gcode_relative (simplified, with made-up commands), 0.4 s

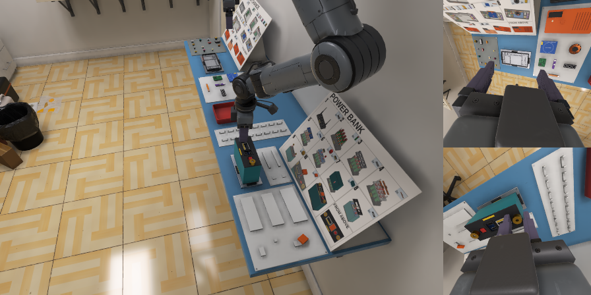R 79 -212 947, 0 0 -100, 51 86 0, 28. L 325 329 1114, 20 30 -93, -41 -84 -35, 94. Base. Camera -316 -783 1622, 32 60 -73, 88 -48 0

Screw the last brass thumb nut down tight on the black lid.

T1 G91 G1 X0.0 Y0.0 Z0.0 A0.0 B-0.1 C0.5 S10.6
